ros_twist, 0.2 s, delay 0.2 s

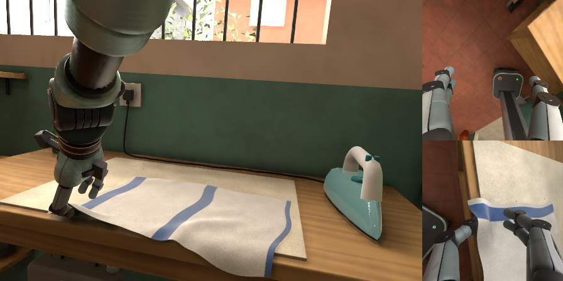R 341 -248 30, 58 -6 -82, 57 -69 45, 36, tips 0 -26 146, 12 26 147, -12 26 147. L 545 238 202, 0 0 -100, 0 -100 0, 126, tips 0 75 145, 12 -74 147, -12 -74 147. Camera -226 -174 249, 83 -53 -17, -52 -85 7

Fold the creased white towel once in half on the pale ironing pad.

right_twist: {linear: {x: -0.012, y: 0.016, z: -0.009}, angular: {x: 0.00, y: 0.00, z: 0.00}}
right_gripper: {position: 0.019}
right_thumb: {thumb_x: 0.000, thumb_y: 0.035, thumb_z: 0.004}
right_index: {index_x: 0.000, index_y: -0.038, index_z: 0.005}
right_middle: {middle_x: 0.000, middle_y: -0.043, middle_z: 0.005}
left_twist: {linear: {x: 0.000, y: 0.000, z: 0.000}, angular: {x: 0.00, y: 0.00, z: 0.00}}
left_gripper: {position: 0.126}
left_thumb: {thumb_x: 0.000, thumb_y: 0.000, thumb_z: 0.000}
left_index: {index_x: 0.000, index_y: 0.000, index_z: 0.000}
left_middle: {middle_x: 0.000, middle_y: 0.000, middle_z: 0.000}
